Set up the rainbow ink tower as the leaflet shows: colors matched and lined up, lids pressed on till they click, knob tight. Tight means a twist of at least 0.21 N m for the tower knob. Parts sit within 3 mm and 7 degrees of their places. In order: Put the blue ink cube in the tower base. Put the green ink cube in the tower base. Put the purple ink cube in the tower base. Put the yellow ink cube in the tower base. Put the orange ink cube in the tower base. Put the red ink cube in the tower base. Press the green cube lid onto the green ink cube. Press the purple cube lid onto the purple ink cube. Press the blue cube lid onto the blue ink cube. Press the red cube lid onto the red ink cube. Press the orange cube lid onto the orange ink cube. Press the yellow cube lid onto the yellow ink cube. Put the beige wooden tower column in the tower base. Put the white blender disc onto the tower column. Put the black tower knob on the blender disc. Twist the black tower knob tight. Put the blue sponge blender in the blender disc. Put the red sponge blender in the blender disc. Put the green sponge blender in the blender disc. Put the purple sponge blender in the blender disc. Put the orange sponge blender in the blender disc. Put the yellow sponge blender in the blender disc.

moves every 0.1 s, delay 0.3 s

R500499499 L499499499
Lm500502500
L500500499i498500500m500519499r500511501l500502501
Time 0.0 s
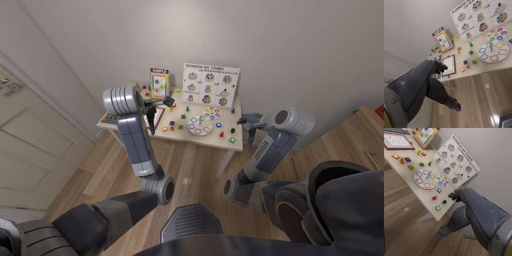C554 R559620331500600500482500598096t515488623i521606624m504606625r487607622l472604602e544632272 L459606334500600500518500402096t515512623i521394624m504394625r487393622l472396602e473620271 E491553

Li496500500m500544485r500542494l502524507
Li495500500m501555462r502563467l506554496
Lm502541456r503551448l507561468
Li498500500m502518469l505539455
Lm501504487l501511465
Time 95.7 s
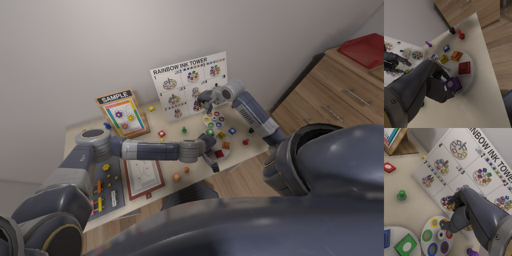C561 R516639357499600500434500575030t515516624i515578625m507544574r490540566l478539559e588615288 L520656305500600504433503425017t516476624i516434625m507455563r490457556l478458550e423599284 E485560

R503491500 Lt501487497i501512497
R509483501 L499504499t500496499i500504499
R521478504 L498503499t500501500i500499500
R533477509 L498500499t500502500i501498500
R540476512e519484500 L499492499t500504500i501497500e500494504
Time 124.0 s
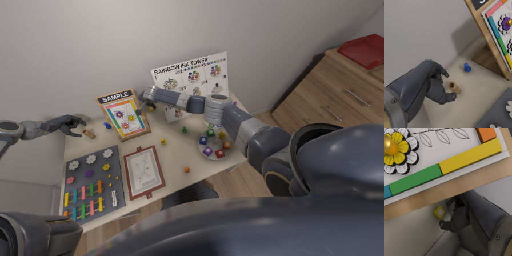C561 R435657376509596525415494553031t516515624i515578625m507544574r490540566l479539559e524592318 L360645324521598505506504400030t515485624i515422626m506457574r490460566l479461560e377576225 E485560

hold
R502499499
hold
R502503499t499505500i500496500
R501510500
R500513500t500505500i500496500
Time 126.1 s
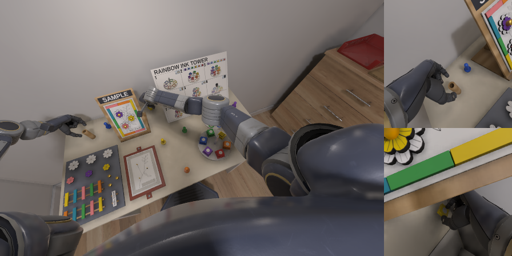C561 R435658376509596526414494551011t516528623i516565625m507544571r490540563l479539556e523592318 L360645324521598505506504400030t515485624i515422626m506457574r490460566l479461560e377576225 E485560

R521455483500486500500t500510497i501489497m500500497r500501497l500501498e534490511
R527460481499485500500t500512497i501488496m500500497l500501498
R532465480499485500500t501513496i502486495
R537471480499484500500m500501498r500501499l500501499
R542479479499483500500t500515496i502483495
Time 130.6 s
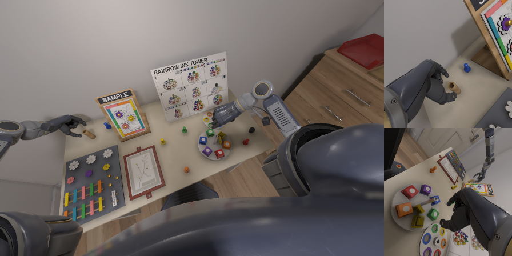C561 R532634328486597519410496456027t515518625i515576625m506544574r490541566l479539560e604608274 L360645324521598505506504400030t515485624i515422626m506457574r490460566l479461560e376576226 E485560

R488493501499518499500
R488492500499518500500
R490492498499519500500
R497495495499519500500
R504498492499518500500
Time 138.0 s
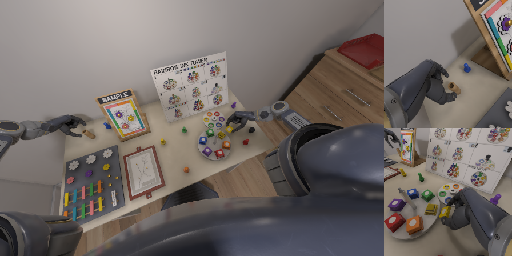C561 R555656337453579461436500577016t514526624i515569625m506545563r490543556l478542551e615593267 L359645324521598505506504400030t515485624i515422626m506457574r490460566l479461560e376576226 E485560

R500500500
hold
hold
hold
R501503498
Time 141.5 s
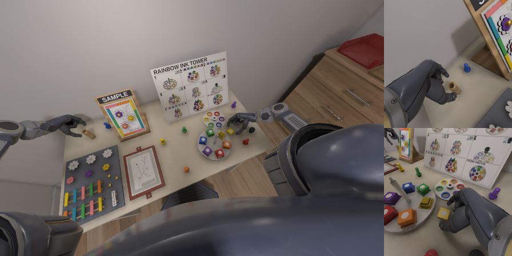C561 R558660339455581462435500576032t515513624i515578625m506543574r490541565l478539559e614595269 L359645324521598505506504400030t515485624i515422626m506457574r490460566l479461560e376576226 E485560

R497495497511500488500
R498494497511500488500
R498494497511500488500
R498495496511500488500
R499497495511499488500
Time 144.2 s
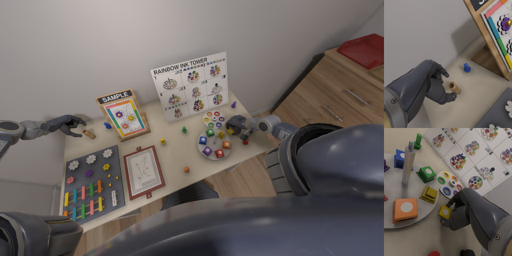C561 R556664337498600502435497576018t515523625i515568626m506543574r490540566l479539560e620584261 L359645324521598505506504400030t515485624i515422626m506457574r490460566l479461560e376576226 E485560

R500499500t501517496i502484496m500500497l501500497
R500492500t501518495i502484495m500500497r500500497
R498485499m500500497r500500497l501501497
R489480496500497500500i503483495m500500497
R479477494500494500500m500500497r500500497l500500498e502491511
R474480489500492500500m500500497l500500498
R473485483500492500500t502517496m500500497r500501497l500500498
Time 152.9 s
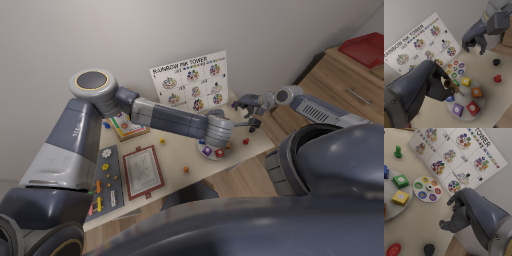C561 R564639351500600500434500575031t515515624i515578625m506543574r490540566l479539559e622569268 L530621317520598505506504400010t515472624i515438626m507455563r490457556l478458551e445559302 E485560

L500500499
L501505498501500501500
L502510497
L501508497501500501500
L500503499
L500503499
L499504499
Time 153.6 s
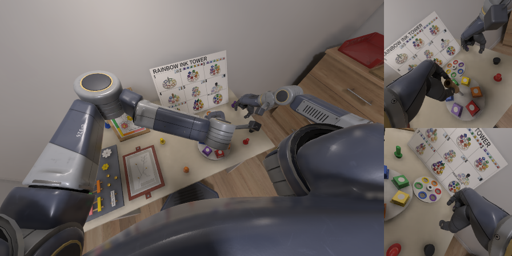C561 R564639351500600500434500575031t515515624i515578625m506543574r490540566l479539559e622569268 L530624316519598505506504400010t515472624i515438626m507455563r490457556l478458551e446561302 E485560

L499503499
hold
hold
hold
L500507497
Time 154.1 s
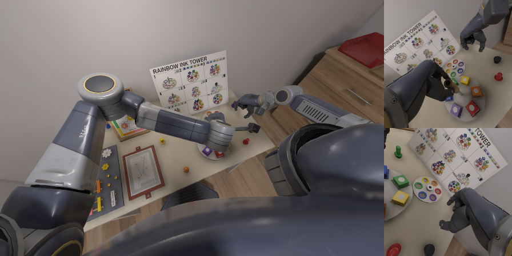C561 R564639351500600500434500575031t515515624i515578625m506543574r490540566l479539559e622569268 L531625317519598506506505400010t515472624i515438626m507455563r490457556l478458551e447562302 E485560

L500516496e505508499
L500525497e504512499
L499531498e505516498
L499530499e503516498
L500525498e503513498
L500515498
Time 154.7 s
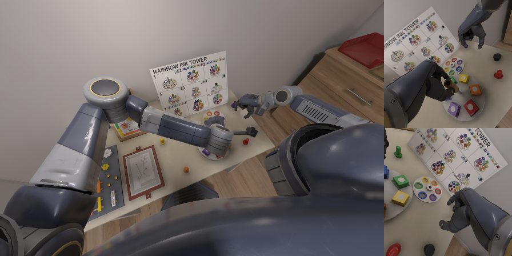C561 R564639351500600500434500575031t515515624i515578625m506543574r490540566l479539559e622569268 L531632316519598506506505400010t515472624i515438626m507455563r490457556l478458551e448566302 E485560

hold
hold
hold
R506497497500496500500 L499506498t501493499i502508498
R512497494500491500500 L499511498t501500500i500501500
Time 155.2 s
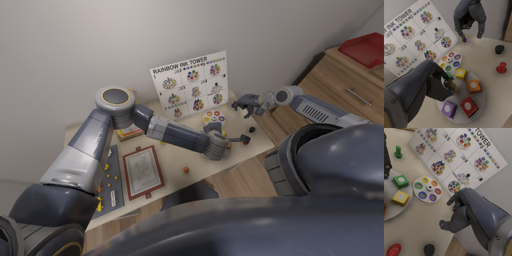C561 R564639351500600500434500575031t515515624i515578625m506543574r490540566l479539559e622569268 L531643316519598506506505400010t515471624i515438626m507455563r490457556l478458551e449571301 E485560

R519503491500487500500 L500509498t500502500i500499500
R523510489501483500500 Lt500503500i499498500
R525512489501482501500 L500501499t500504500i500497500
R524510490500481501500 L499499499t500507500i500492499m500500502r500501502l500501501
R523509488500481500500 L499492499t500512500i500485499m500503504r501504504l501503503
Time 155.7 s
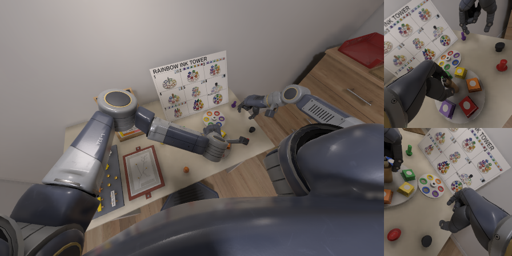C561 R571640348500600500423500564031t515515624i515578625m506543574r490540566l479539559e622572264 L531647316519598506506505400013t515473624i515435626m507455563r490457556l478458551e450573300 E485560

R521510486500481500500e499505502 L499483501t500508500i500489499m500501509r500501505l501502505e499489502
R516512483500483500500e499505502 L501475506500500501500m500501507r500501503e501483503
R509515483500486500500e498506501 L505471513500500503500m499499506r500499505l500500502e504482502
R504514488500491500500 L508478526499500504500i500501500m499499503l500500502e509486501
R501511494500496500500 L508489538499500505500m500499502e511492500
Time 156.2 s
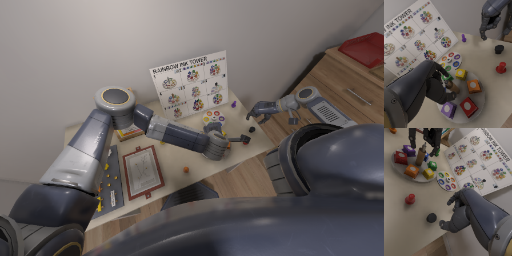C561 R584646342498600501406498533031t515515624i515578625m506543574r490540566l479539559e621579262 L531642316519598506506505400030t515484624i515421625m507457569r490459560l479461555e449571301 E485560

R500506498 L505505543499500505500r500500502e511501499
L502518540499500505500m500500501l501500502e514508498
L500527538500499506500r500501501e518513496
L501529536500500505500r500501501e521515495
L501523533500500504500l500500501e520513494
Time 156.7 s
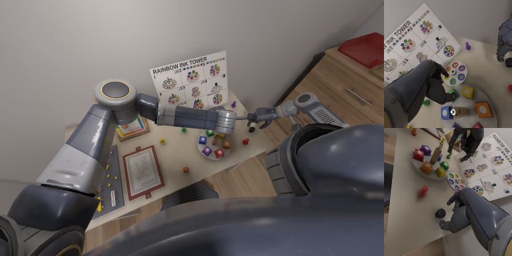C561 R586652338497600501403497522031t515515624i515578625m506543574r490540566l479539559e619582262 L534637335510599504506503400030t515484624i515422625m506456573r490459565l478461557e453566301 E485560

L499516529500500504500
L498514522
L498513515501500501500
L498511507501500501500
L499508501
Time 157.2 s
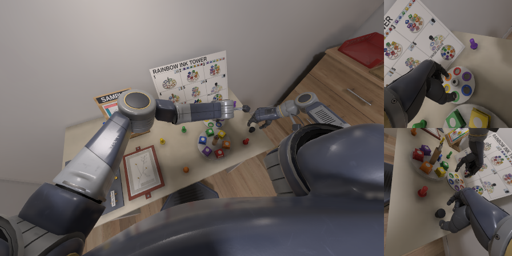C561 R586652338498600501403498522031t515515624i515578625m506543574r490540566l479539559e620582262 L534649353501600502506502400030t515484624i515422625m506456574r490460566l479461559e463572299 E485560

L499505499
hold
hold
hold
hold
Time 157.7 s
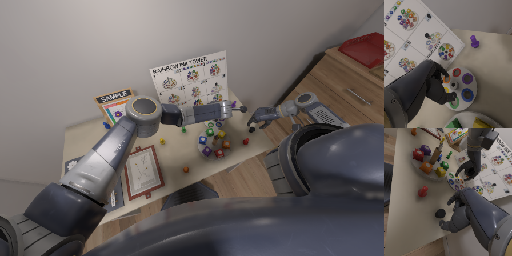C561 R586652338498600501403498522031t515515624i515578625m506543574r490540566l479539559e620582262 L533654357500600502506502400030t515484624i515422625m506456574r490460566l479461559e467576297 E485560

L499508501t500495500i500505500
L499516504
L500515502t500495500i500505500
L499510499t500496500i500504500
Lt500496500i500504500
L499501498t500496500i500504500
Lt500495500i500504500
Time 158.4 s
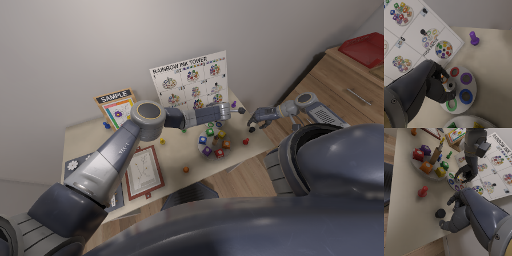C561 R586652338498600501403498522031t515515624i515578625m506543574r490540566l479539559e620582262 L533660358500600502506502400024t515480624i515427625m506456574r490460566l479461559e469580296 E485560

Lt500495500i500504500
Lt500498500i499505500
Li499500500
Lt501491498i501508498m500500499r500500499l500500499
Lt502482495i503516495m500500497r500500497l500500498
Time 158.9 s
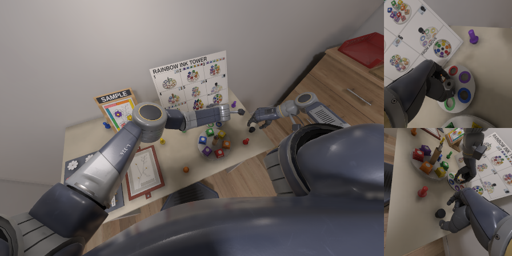C561 R586652338498600501403498522031t515515624i515578625m506543574r490540566l479539559e620582262 L533661358500600502506502400015t515474625i515432625m506456574r490460566l479461559e469580295 E485560

L499498499t502476492i503522492l501500497
L499492498500503500500i503521493m500500497r500500497
L499484497500507500500i504522493m500500497r500500497l501499497e489488507
L498480497500512500500m500500497r500500497
L498478497500516500500m500500497r500500497l500500498
L498479496500518500500i502522492m500500497r500500497l500500498
L499480495500518500500
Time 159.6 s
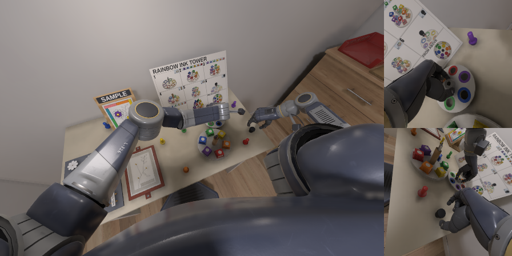C561 R586652338498600501403498522031t515515624i515578625m506543574r490540566l479539559e619582262 L533658357500600502501502400012t515472624i515434625m506456570r490460562l479461556e467578297 E485560

L499481494500518499500m500500497r500499498l500499498e482489506
L499483493500518499500
L499484491500518500500
L498485489500518500500t503478493m500499498r499499499l500499499
L498486489500518500500
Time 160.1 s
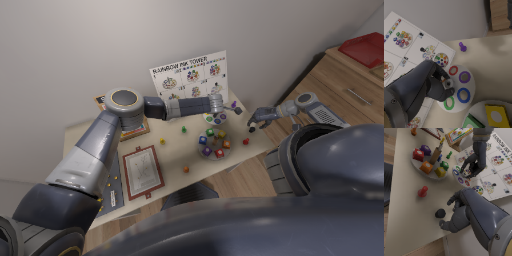C561 R586652338498600501403498522031t515515624i515578625m506543574r490540566l479539559e620582262 L533647356501600502468502405012t514472624i515434625m506456566r491460558l479460553e454571300 E485560

L498488489500518500500
L499489488499518499500r500499499e487496500
L499490487499518499500e489497500
L498490488500518500500e489501499
L498490488500518500500e491503499
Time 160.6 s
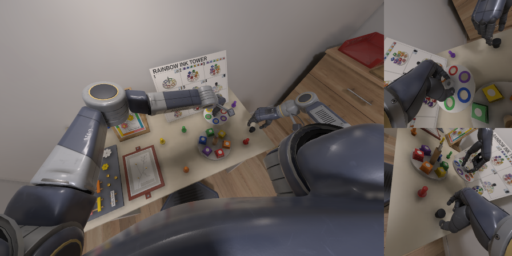C561 R586652338498600501403498522031t515515624i515578625m506543574r490540566l479539559e620582262 L533640351501600502438502422012t515472624i515434625m506455563r490458557l478459551e444568301 E485560

L498490488500519500500e493505499
L498490488500519500500e492505498
L498490488500518500500
L499491487500518500500
L499492487500518500500
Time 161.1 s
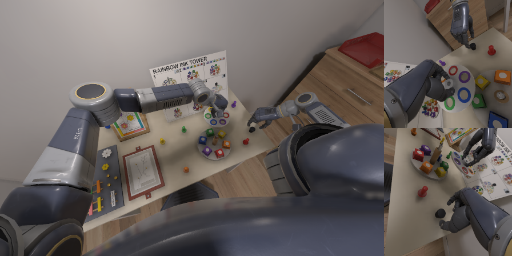C561 R586652338498600501403498522031t515515624i515578625m506543574r490540566l479539559e620582262 L532635344502600501415502448012t515472624i515434625m506455563r490458556l478459551e438568301 E485560

L499491487500518500500
L499491486500518500500
L498492485500519500500
L498492485500519500500e504501500
L498491485500518500500e506499501
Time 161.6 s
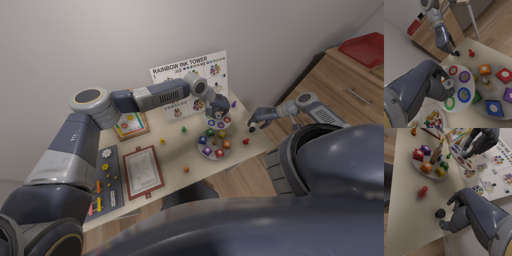C561 R586652338498600501403498522031t515515624i515578625m506543574r490540566l479539559e620582262 L532630338503600500402503480012t515472624i515434625m506455563r490458556l478459551e436572300 E485560

L498492484500518500500e506499501
L498494482500518500500
L498496482500518500500
L498497482500518500500
L498500482500518500500
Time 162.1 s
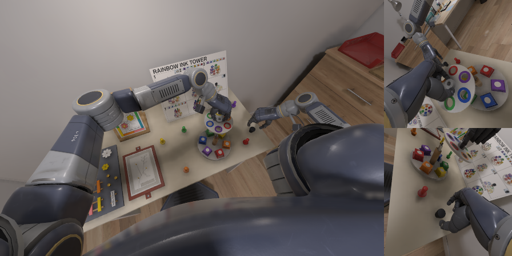C561 R586652338498600501403498522031t515515624i515578625m506543574r490540566l479539559e620582262 L532626330503600500401503515012t515472624i515434625m506455563r490458556l478459551e438573300 E485560

L498503481499518500500
L498507481499517500500
L498510482500516500500e510503500
L499511488500512500500
L499508495500506500500t501478493
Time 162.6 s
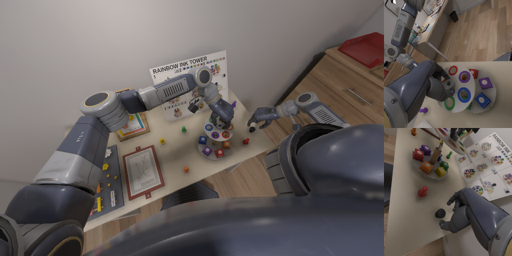C561 R586652338498600501403498522031t515515624i515578625m506543574r490540566l479539559e620582262 L531625321503600498412503548012t515472624i515434625m506455563r490458556l478459551e441575300 E485560

L499504498500502500500
hold
hold
hold
hold
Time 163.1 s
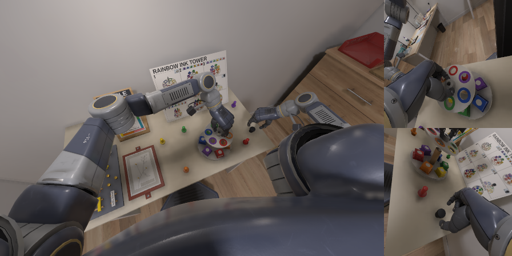C561 R586652338498600501403498522031t515515624i515578625m506543574r490540566l479539559e620582262 L531630316502600498422503563012t514472624i515434625m506455563r490458556l478459551e444577300 E485560

L498505499
L496510499500499500500
L496509499
L498504499
L499504500
L500505500
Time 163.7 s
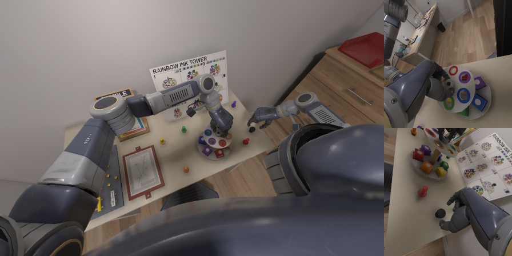C561 R586652338498600501403498522031t515515624i515578625m506543574r490540566l479539559e620582262 L530633316502600498422503562012t514472624i515434625m506455563r490458556l478459551e444578299 E485560

L500503499
hold
hold
hold
R498509498t500505500i500495500 L499507498t501489497i502512497
